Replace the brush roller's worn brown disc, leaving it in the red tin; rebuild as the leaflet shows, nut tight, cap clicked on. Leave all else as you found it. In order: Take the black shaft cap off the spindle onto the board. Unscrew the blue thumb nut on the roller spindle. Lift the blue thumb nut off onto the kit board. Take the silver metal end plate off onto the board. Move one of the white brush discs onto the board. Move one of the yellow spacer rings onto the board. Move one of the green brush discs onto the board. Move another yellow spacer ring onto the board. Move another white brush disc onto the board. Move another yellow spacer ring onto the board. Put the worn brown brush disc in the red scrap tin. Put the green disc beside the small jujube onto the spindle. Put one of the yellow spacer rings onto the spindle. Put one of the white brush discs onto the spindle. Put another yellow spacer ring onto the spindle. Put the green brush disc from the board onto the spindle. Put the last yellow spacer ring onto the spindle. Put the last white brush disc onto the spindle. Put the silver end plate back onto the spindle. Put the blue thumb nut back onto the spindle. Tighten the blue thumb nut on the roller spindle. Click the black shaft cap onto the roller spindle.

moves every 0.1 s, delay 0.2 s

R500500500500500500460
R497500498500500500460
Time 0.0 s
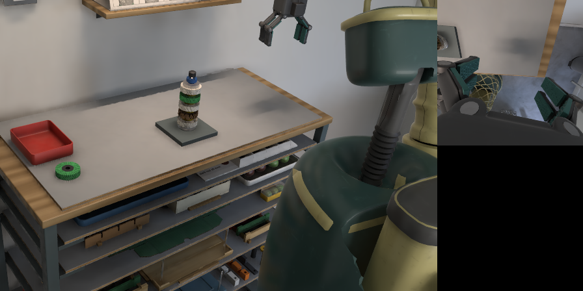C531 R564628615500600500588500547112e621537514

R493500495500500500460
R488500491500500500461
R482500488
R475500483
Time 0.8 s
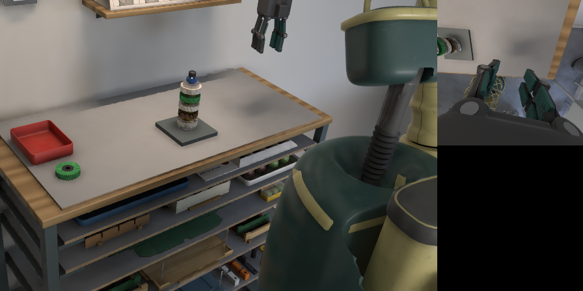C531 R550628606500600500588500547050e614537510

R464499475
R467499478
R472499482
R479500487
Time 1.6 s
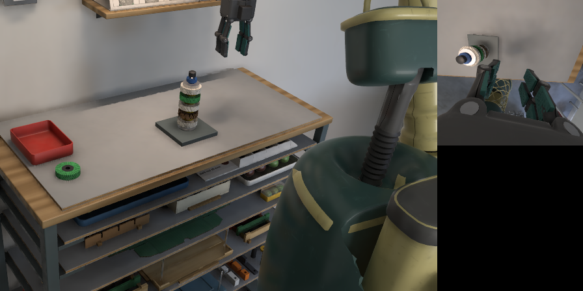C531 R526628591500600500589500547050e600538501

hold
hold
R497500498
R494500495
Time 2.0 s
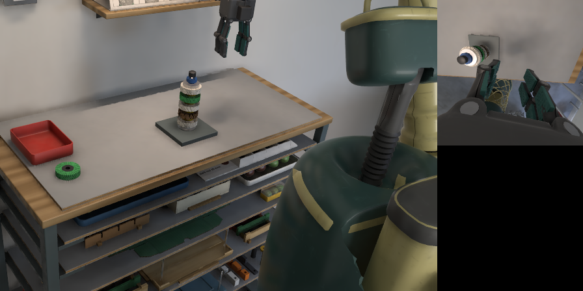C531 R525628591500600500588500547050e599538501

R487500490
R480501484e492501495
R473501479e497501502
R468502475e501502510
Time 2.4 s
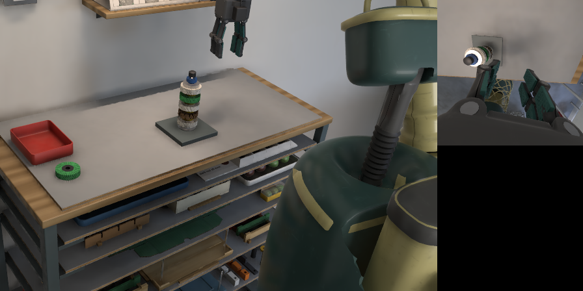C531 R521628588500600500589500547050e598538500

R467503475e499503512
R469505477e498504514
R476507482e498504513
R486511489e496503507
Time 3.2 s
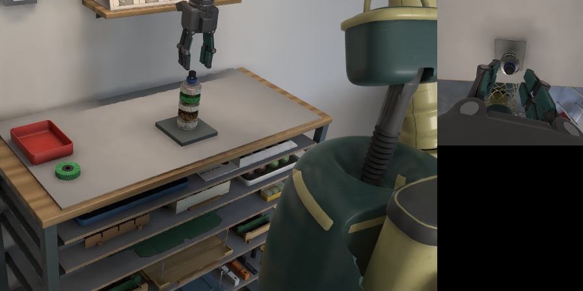C531 R501635574500600500588500547050e594541506

hold
R500500499
hold
hold
R499503500
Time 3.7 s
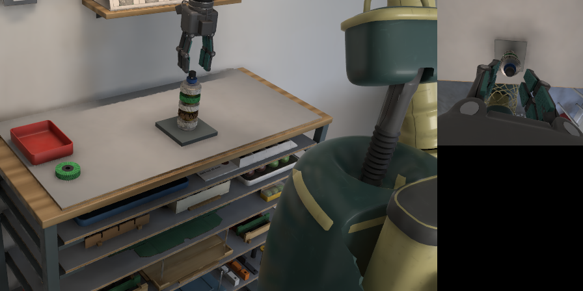C531 R501636574500600500588500547050e594541506

R499506500
R498509501
R498509501
R499509501
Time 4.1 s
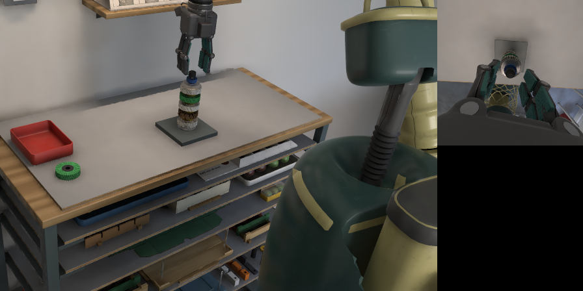C531 R501638574500600500588500547050e593541507

R500507500
R500504500
hold
hold
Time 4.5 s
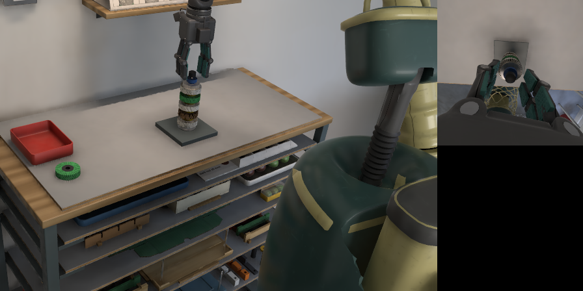C531 R501641574500600500588500547050e592542508

R500499499500500500460
R500499499500500500460
R500500500500500500460
R500500500500500500468
hold
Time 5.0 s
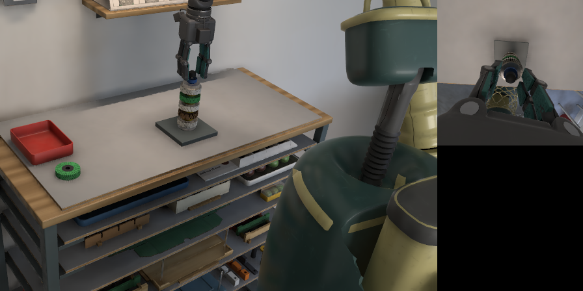C531 R501641574500600500588500547019e592542508

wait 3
R499499500
R498497500
R498494499
R498491499
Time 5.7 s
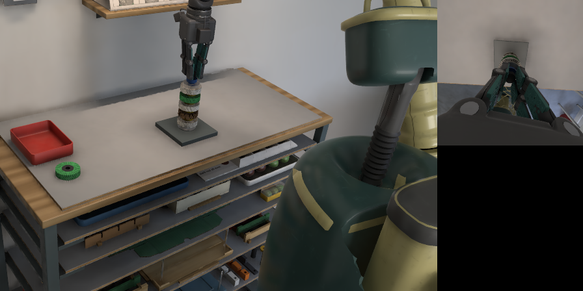C531 R501641574500600500588500547016e592542508

R499491499
R499492500
R500492500
R501492500
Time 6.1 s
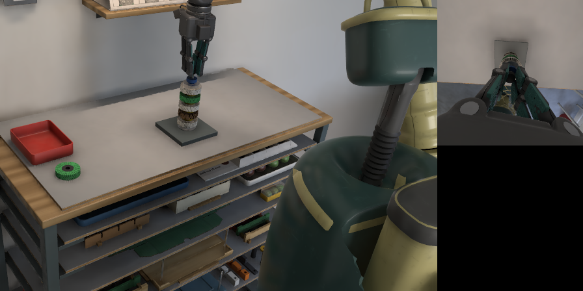C531 R500638574500600500588500547016e592541507

R501493500
R500494500
hold
hold
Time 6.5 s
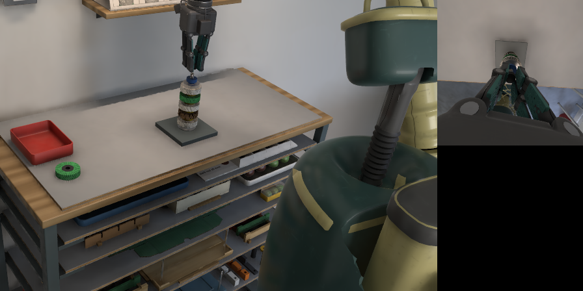C531 R501635574500600500588500547016e593541507

hold
R495500498e500501504
R489499496e499503510
R480499495e494506514
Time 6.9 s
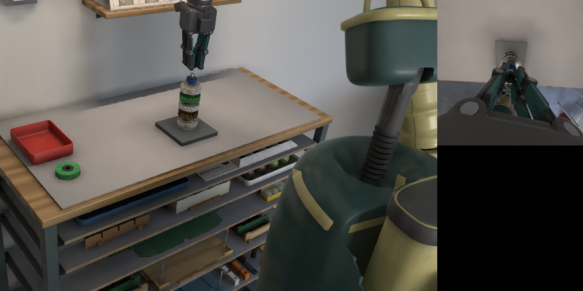C531 R501634574500600500588500547016e594541506

R472498494e485508509
R464498491e480511512
R457498488e478514515
R455499488e476517519
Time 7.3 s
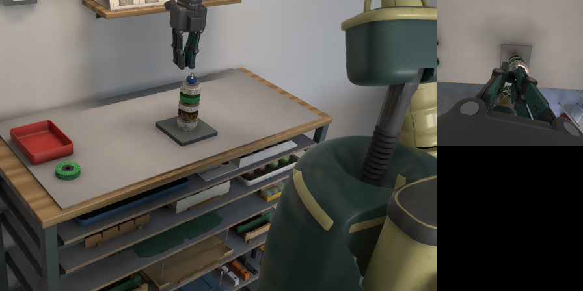C531 R493633572500600500588500547016e590543511

R456501488e475519518
R461506489e475517511
R467512490e478517512
R474520493e483516516
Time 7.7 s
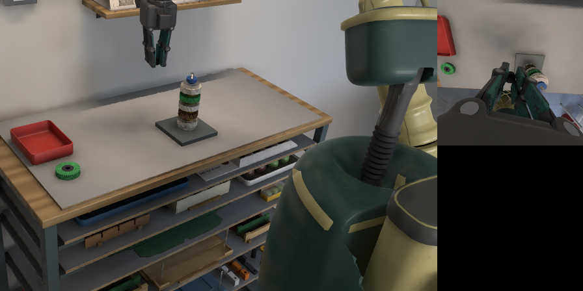C531 R474633568501600500589499547016e580550518

R480527496e484515513
R486534498e486512508
R491540497e487511505
R496545497e489510505
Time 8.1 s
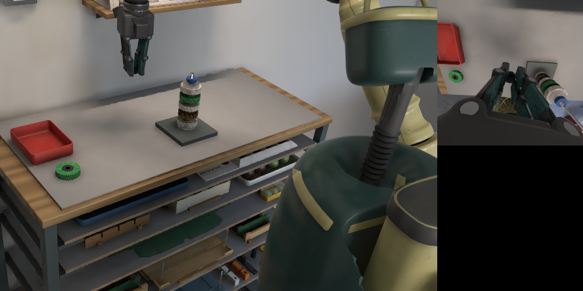C531 R462641566501600500589500547016e571557524

R499547498e493512514
R500547499e496515522
R500545500e494514518
R500539500e492512509
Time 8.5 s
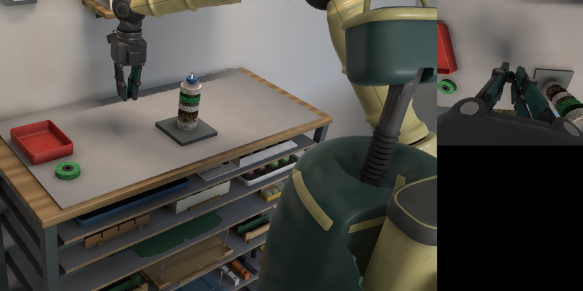C531 R459663564500600500588500547016e566565531

R500532499e491510505
R501523500e494507503
R501516501e496505503
R500511501
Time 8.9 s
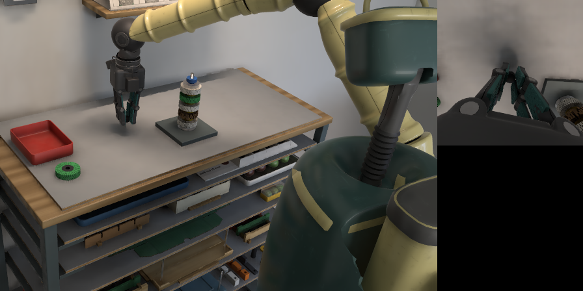C531 R459679564500600500588500547016e562569534

R500508500
R501507500
R501507500
R501505500
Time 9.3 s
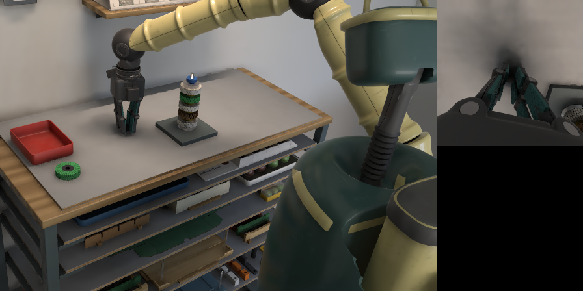C531 R459683565500600500588500547016e562570535

hold
hold
R500502500
R500499500500500500534
hold
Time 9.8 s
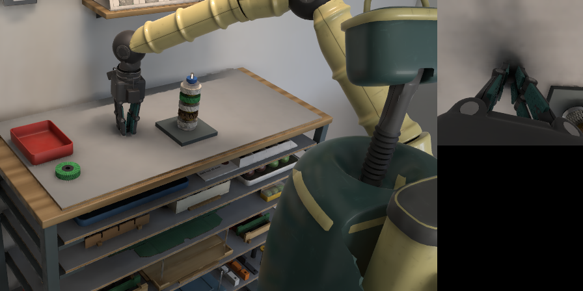C531 R459684565500600500589500547016e561571535

hold
hold
hold
hold
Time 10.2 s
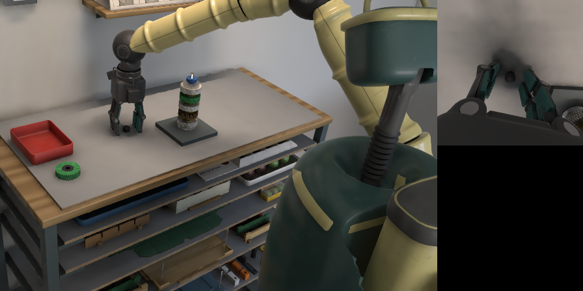C531 R459684565500600500589500547050e562571535

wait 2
R500495500500501500500
R501489500500503500500
R501481500500507500500
R502475500500510499500
R502472500500513499500
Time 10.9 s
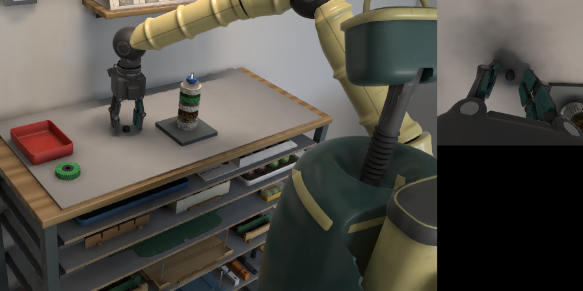C531 R459681565500600500590500544050e562569534

R503471500500516500500e510489495
R504471500500517500500e513491502
R505471501500517500500e511490496
R503471499500517500500e507489488
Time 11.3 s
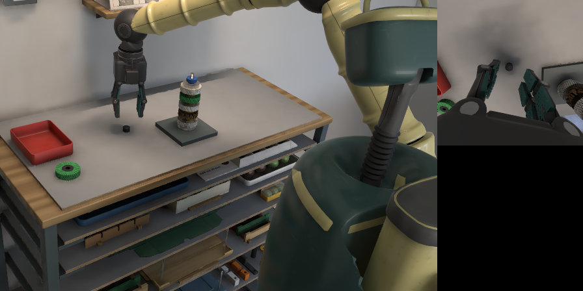C531 R460669565500600500597500524050e565565530

R503470497500517500500e505489484
R503470498500517500500e507490488
R504471499500517500500e510492498
R504471500500518500500e509492498
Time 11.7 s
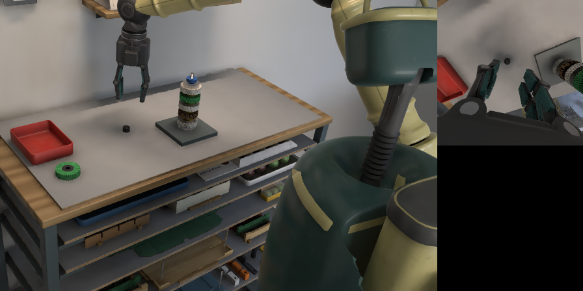C531 R462654564500600500600500495050e569559524

R504472500500518500500e506492491
R505473500500517500500e505492488
R506474501500517500500e508493494
R509477503500517499500e511494501
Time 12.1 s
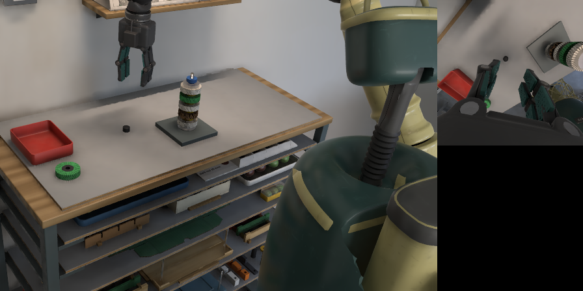C531 R464642564500600500595501468050e573555521

R511480503500517500500e511493498
R512485503500517500500
R512489502500516500500
R513493504500516500500e510493498
